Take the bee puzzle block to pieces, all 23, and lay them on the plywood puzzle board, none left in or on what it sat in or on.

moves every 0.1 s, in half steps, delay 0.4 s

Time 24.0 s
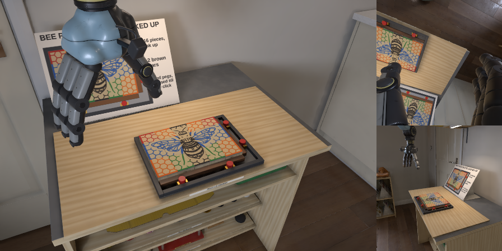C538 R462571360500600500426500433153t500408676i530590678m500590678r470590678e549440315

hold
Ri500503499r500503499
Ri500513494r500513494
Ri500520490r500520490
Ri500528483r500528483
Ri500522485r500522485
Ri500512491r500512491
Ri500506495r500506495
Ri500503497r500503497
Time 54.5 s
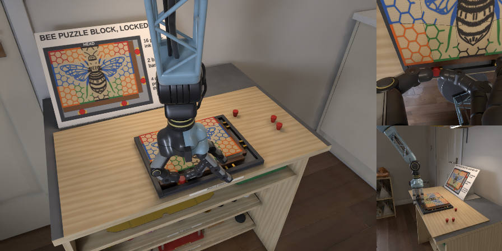C538 R494636374504600502597496523011t500477658i530613666m500510661r470607671e500475304

R500486500
R500474500
R498460502t500517490i500497501r500497501
R504454508500494500500r500496502
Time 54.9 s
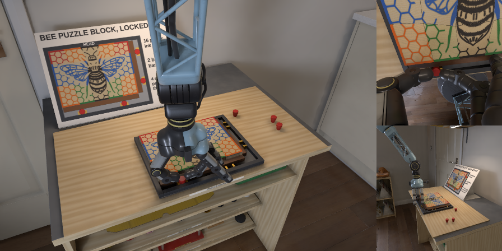C538 R494636374504600502597496523011t500477658i530604672m500510661r470608670e500475304

R514460520500486500500i500499500m500476482r500495503
R532474542498472500500i500497501r500494503
R550486566498458500500
R562496584500446500500
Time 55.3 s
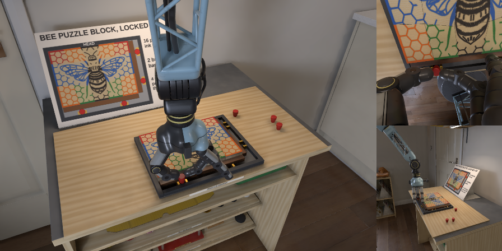C538 R494632374504600502597496523010t500477659i530598675m500510662r470607671e501472302

R564502592500442500500r500497501e542498588
R564502596500442500500r500496501
R562500598500442500500
R562498598500442500500
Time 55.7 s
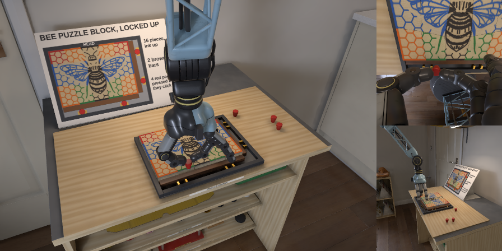C538 R499626382504600502592496540010t500477659i530596676m500510661r470599674e507468307

R564496596500442500500
R564496596502442500500
R566496596502442500500
R566496596500442500500
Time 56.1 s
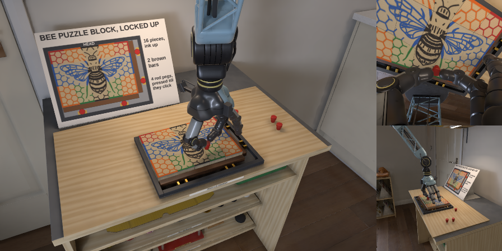C538 R512626401503600503568496573010t500477659i530595676m500510661r470595676e516468326

R568496598500442502500
R568498598500442502500
R568500598502442502500
R564504594502444500500e564528566
